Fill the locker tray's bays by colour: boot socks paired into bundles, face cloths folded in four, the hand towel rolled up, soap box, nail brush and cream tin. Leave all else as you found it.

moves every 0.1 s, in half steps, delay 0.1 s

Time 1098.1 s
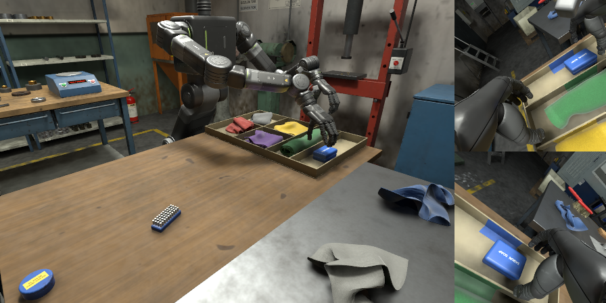C525 R590599486503600497569495428077t515501624i521592625m504593625r487593622l473591609e492539503 L609589545497599488434507575060t515491625i521416626m504415625r488415622l473413609e572570638

R413484461i500501500e418492444 L450502456502492499500
R415484465501498502500i500501500m500501500r500501500 L450502456503492501500
R414484463501498502500t500499500 L447502456504492499500
R414486463501496502500t500499500i500501500m500501500r500501500l500503499 L446500454503492498500t500499500l500501500
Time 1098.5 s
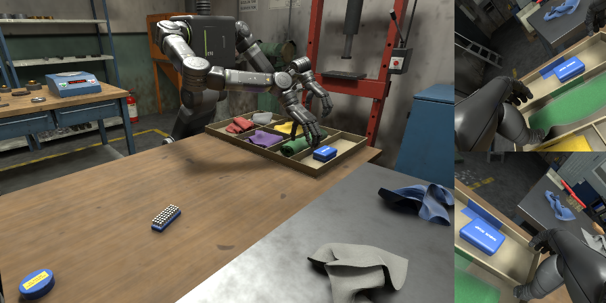C525 R572596478503600498570496429078t515500624i521594625m504594625r487594622l473593608e474538491 L599590535498600490430505571060t515491625i521416626m504416625r488416622l473413609e568572628

R416486459 L448500453502492499500
R419486460503498501500t500499500i500501500m500501500r500501500l500503499e423482474 L449502452502492499500e490492452
R420488461504498502500m500501500 L451504453503492501500e507480455
R417490461 L452504455504492499500e512474456
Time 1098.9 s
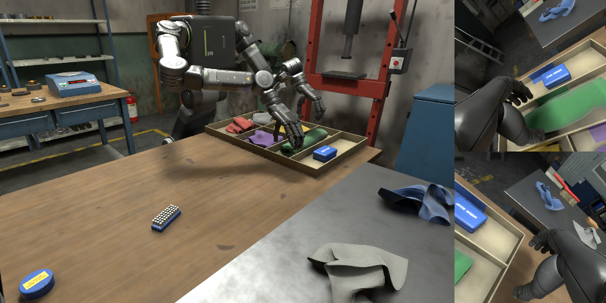C525 R557594470503600498572497430080t515499624i521594626m504594625r487595622l473595607e456536484 L589590526499600492426505567059t515490625i521416626m504416625r488416622l473414609e564573617

R416494459501498502500 L449504455503492501500e497480452
R417496456500496500500 L447502456502492499500e481488448
R417498456 L447502456502494499500
R417500456501498502500 L447504456503494501500
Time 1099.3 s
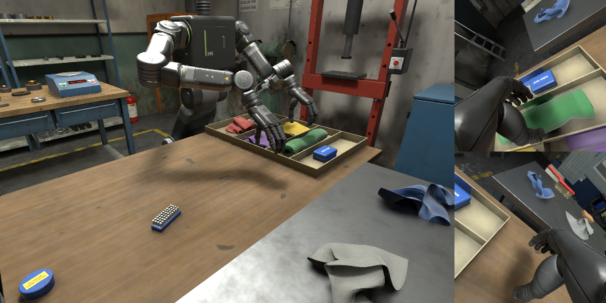C525 R537593460502600499573498432081t515498624i521595626m504595625r487595622l473596607e439532482 L577591515500600495422503562059t515490625i521416626m504416625r488416622l473414609e563569607

R419500457501498502500 L449504455503492501500
R419500457501498502500 L448502453502492499500e468480444
R421500459 L446504454502492499500e484468446
R422500460500498500500 L449502455503492501500e491458446
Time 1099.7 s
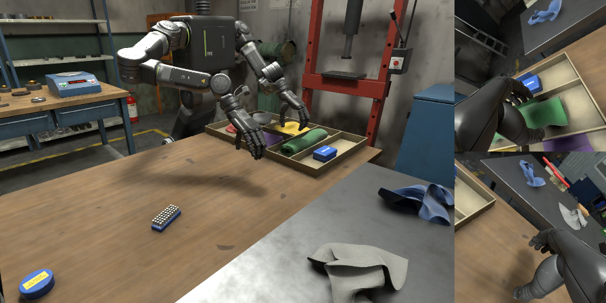C525 R520593450501600500574499433081t515498624i521595626m504595625r487595622l473596607e425529482 L566593505500600497419502558059t515490625i521416626m504416625r488416622l473414609e556566596

R421502459501496502500 L449502455503492501500e487454444
R417502456 L448502453503492501500e481450441
R417502456 L448504453503492501500e475448443
R436500468500498500500 L461502466500494500500e478458455
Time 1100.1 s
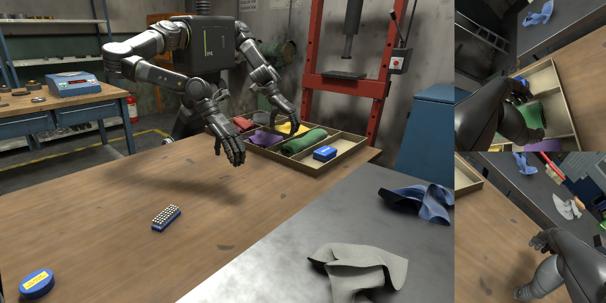C525 R503594441501600501576500434081t515498624i521595626m504595625r487595622l473596607e413524485 L555594494500600499415501553059t515490625i521416626m504416625r488416622l473414609e553557584

R466496484 L480498484
hold
hold
hold
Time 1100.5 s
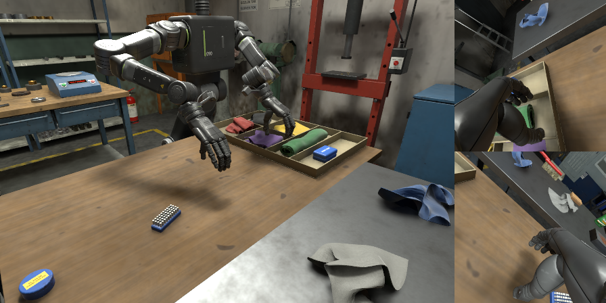C525 R494594436501600501576500435081t515498624i521595626m504595625r487595622l473596607e408522486 L550594489501600500414501551059t515490625i521416626m504416625r488416622l473414609e551552578

hold
R499498503
R501498504 L497496502
hold
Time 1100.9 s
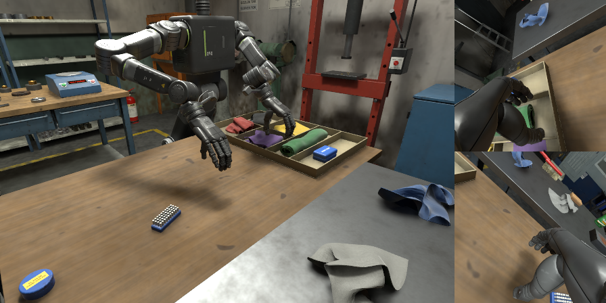C525 R494594436501600501576500435081t515498624i521595626m504595625r487595622l473596607e408522486 L550595489500600500414501551059t515490625i521416626m504416625r488416622l473414609e551552579

hold
R502496503
hold
hold
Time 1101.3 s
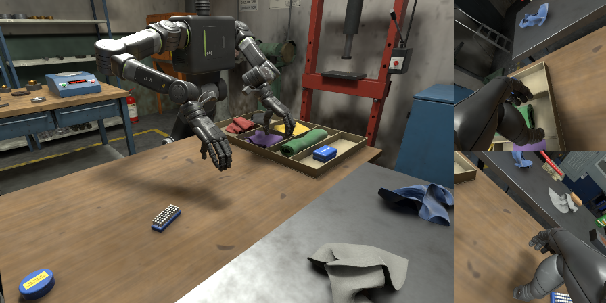C525 R495594437501600501576500435081t515498624i521595626m504595625r487595622l473596607e409523486 L550594489500600500414501551059t515490625i521416626m504416625r488416622l473414609e551552578

B500497500
L499498503 B500492500
B500486500
B500480500
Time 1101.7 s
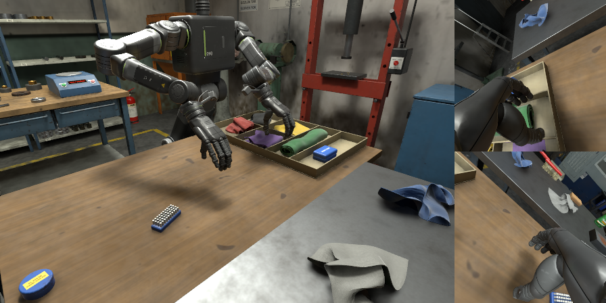C525 R494594436501600501576500435081t515498624i521595626m504595625r487595622l473596607e408523485 L549594489500600499414500551059t515490625i521416626m504416625r488416622l473414609e550552577

B500474500
B500468500
B500463499
B500459499
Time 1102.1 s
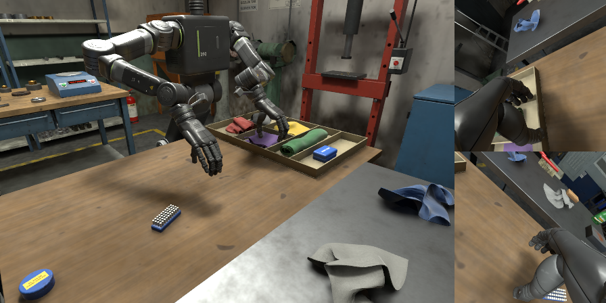C525 R486594428501600501576500435081t515498624i521595626m504595625r487595622l473596607e400523477 L541594481500600500414501551059t515490625i521416626m504416625r488416622l473414609e542552570

B500455500
B500451500
B500447500
B500445499
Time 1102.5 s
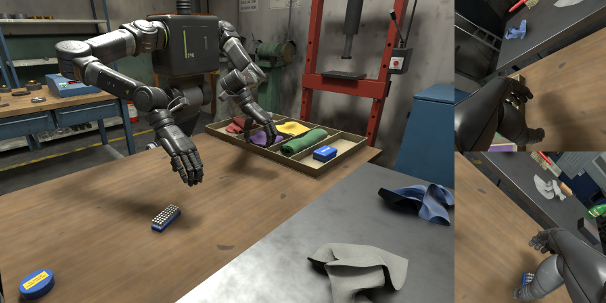C525 R473594414501600501576500435081t515498624i521595626m504595625r487595622l473596607e387523464 L528594467500600500414501551059t515490625i521416626m504416625r488416622l473414609e529552556

B500444499
B500442499
B500440500
B500440500
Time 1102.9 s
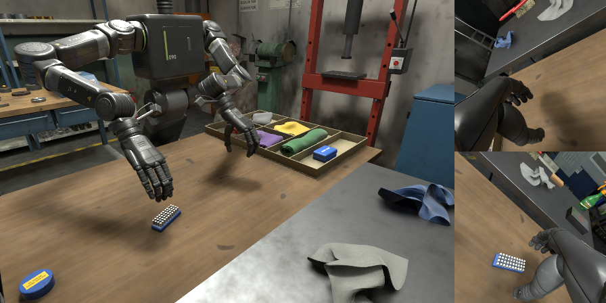C525 R456594397501600501576500435081t515498624i521595626m504595625r487595622l473596607e370523447 L511594450500600500414501551059t515490625i521416626m504416625r488416622l473414609e512552539

B500441500
B500442499
B500442499
B500445500
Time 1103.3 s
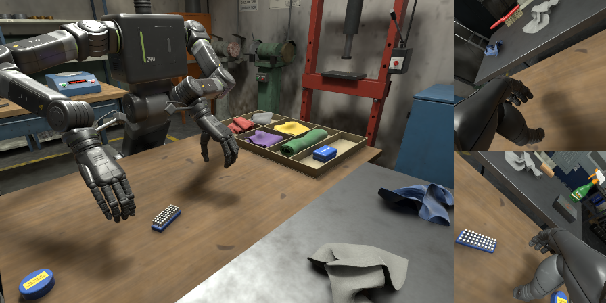C525 R440594381501600501576500435081t515498624i521595626m504595625r487595622l473596607e352523429 L496594434500600500414501551059t515490625i521416626m504416625r488416622l473414609e495552521

R499498503 B500449500
B500452500
B500456499
B500460500
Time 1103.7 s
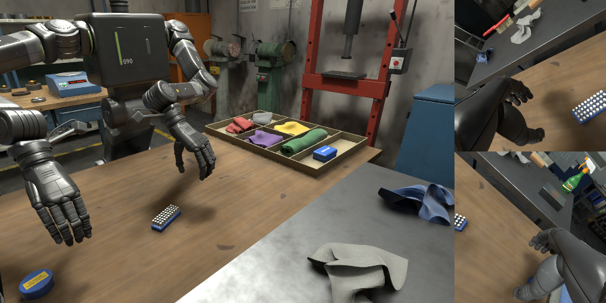C525 R422594363501600501576500435081t515498624i521595626m504595625r487595622l473596607e337523413 L477594415501600500414501551059t515490625i521416626m504416625r488416622l473414609e479552505

B500465500
B500470500
B500475499
B500481500
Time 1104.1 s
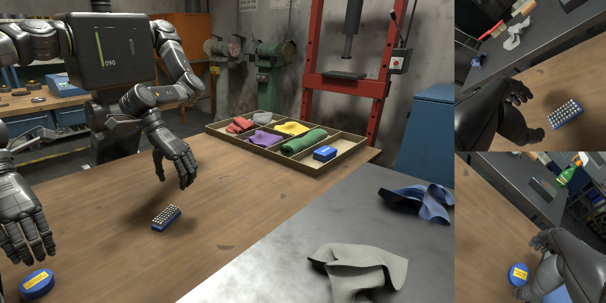C525 R411594352501600501576500435081t515498624i521595626m504595625r487595622l473596607e326523402 L467594404500600500414501551059t515490625i521416626m504416625r488416622l473414609e468552494

B500486500
B500493500
hold
hold
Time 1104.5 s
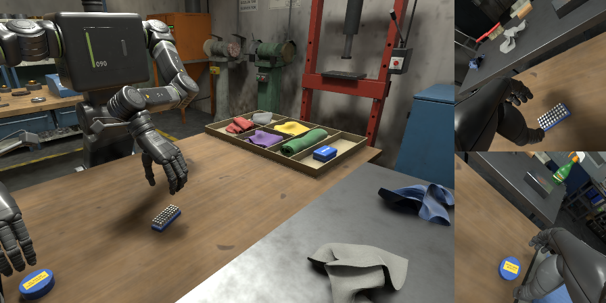C525 R407594347501600501576500435081t515498624i521595626m504595625r487595622l473596607e321523397 L462594400500600500414501551059t515490625i521416626m504416625r488416622l473414609e464552489

R505520504 L502524503500496500500r500501500e496492493
R506546501 L500548500500494500500t500495500i500502500m500501500l500501500e495488489
R504556499 L499558496500492500500t500499500i500501500m500502500e491488487
R504550499498498501500 L499554496500492500500t500496500i500502500m500501500r500501500e487492487
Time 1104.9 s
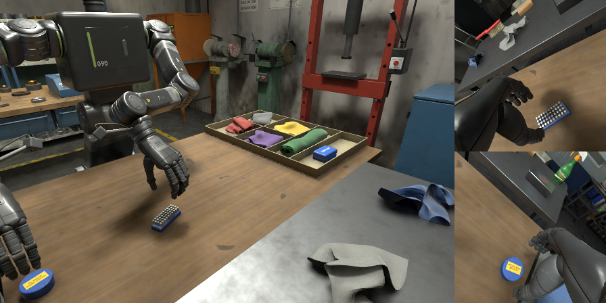C525 R408597348501600501576500435081t515498624i521595626m504595625r487595622l473596607e323524397 L463598400500600500413500550059t515490625i521416626m504416625r488416622l473414609e464551489

R505542504 L502544499t500501500i501500500m500501500e489492490
R504534507 L502534503e493492493
R504528507 L502530503e492494495
R502528506 L501528504e491498494
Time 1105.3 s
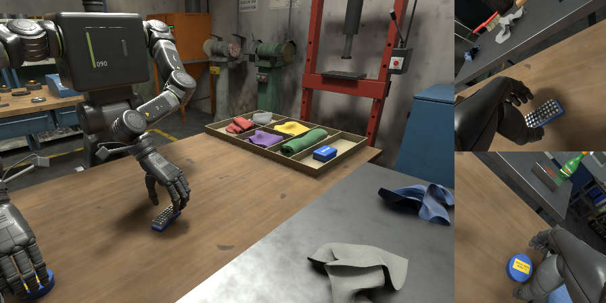C525 R409608347500600501576500435081t515498624i521595626m504595625r487595622l473596607e326528397 L463609399501600500411500546055t515487625i521418626m504417625r488417622l473415609e462549487

R499524503 L499524503i499500500e491498494
R498520501 L499520503e491498494
R498518504 L499518503e488500496
R499516503 L501516502
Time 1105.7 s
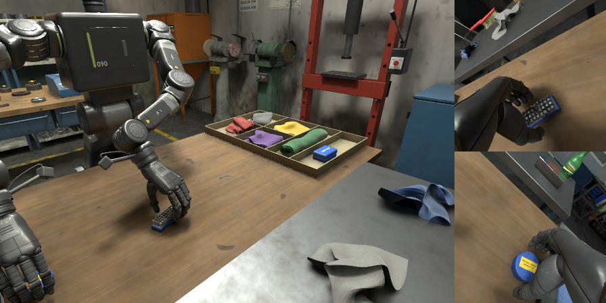C525 R409614348500600500576500435081t515498624i521595626m504595625r487595622l473596607e328531397 L463616399500600500411500546056t515488625i521418626m504418625r488417622l473415609e461549486

R501508504
L499502503
hold
hold
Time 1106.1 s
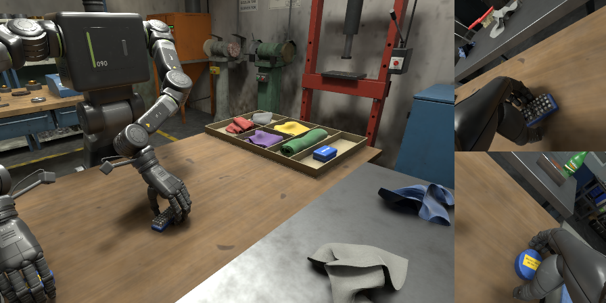C525 R409617348500600500576500435081t515498624i521595626m504595625r487595622l473596607e329532397 L463618399500600500411500546056t515488625i521418626m504418625r488417622l473415609e459549485

Rt500503500i500498500m500497500r500498500l500498501 Lt500498500i500502500m500503500r500503500l500503500
Rt500504500i500499500m500499500r500497500l500497501 Lt500497500m500501500
R501498502t500512501i500495501m500497500 Lt501489499i500505500m500503500
Rt500502500i500499500m500499500 Lt500498500i500501500m500501500
Rt500508500i500496500m500497500 Lt500492499i500505500m500504500
Rt500496499i500500499m500499500 Lt499504500i501500500m500501500
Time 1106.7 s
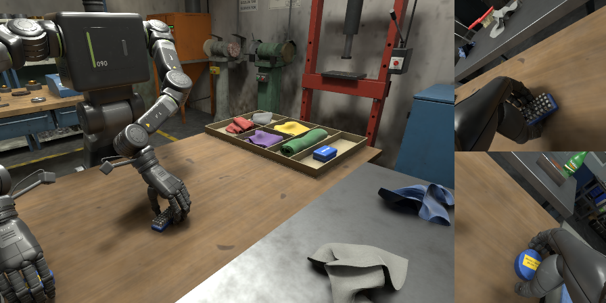C525 R409617348500600500576500435070t515506625i521591626m504593625r487593622l473593608e329532397 L463618399500600500411500546046t516481624i521421626m504420625r488420622l473418609e459549485

Rt500500499i500498500m500496500r500496500l500497501 Lt500501500i500501500r500504500l499504500
Rt500501500m500498500 L501498504t500497500i500502500m500501500
Rt501512500i500495500m500497500r500494500l500495502 Lt500499500m500502500r500502500l500501500
Rt500503500i500496500m500496500r500498500l500496501 Lt500496500i500505500m500505500r500505500l500504500
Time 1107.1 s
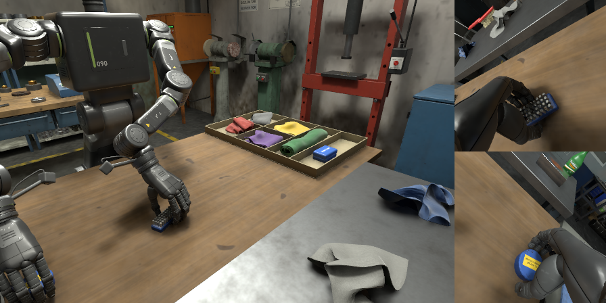C525 R409617348500600500576500435069t515506624i521590626m504589625r487590622l473591608e329532397 L463618399500600500411500546045t515482624i521423626m504422625r488423622l472421609e460549486

R498498501i500496500m500495500r500496500 L499498503m500505500
Rt500504500i500497500m500498500 Lt500495500i500503500m500501500
Rt500499500i500498500m500498500 Lt501486497i500508498m500503499
Lt500499500i500502500m500501500
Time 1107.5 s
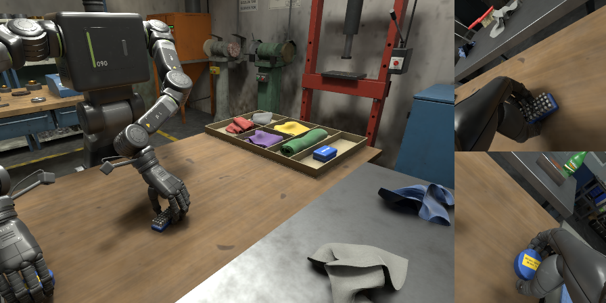C525 R409617347500600500576500435059t515511624i521585626m504585625r487585622l473587609e329532397 L463618399500600500411500546036t515478624i521428626m505427625r488427622l472425609e460549486

Rt500501500i500496500m500495500r500496500l500496500 Lt500494499i500506499m500504500r500506500l500506500
Rt500506500i500498500m500499500 L502498503t501486496i500511498m500505499
Rt500502500m500498500r500498500l500499500 Lt502479494i500513497m500506498l500505500
Rt500504500i500498500m500498500r500496500l500497500 Lt502481495i500510498m500504499r500503499
